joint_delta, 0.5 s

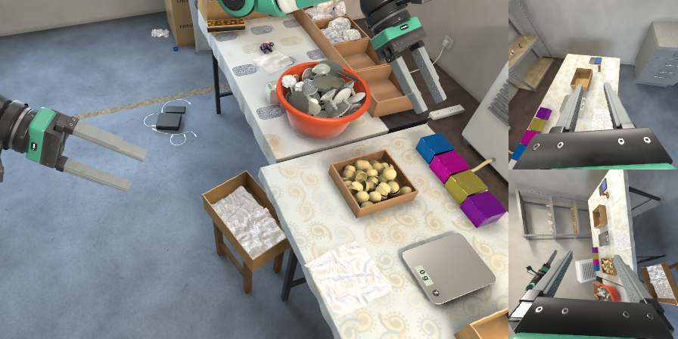R joints -10 26 114 -143 87 64, 466 28 1326, 53 70 -47, -29 -38 -88, 80. L joints 37 61 54 -150 68 -33, 606 515 1355, 82 4 -57, 5 -100 0, 40. Torso joints 544. Base. Camera 865 -7 1768, -53 35 -77, 53 85 2

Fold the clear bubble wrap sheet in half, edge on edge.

R500495496500493495500 L500494500502493496500 T450 B500500500
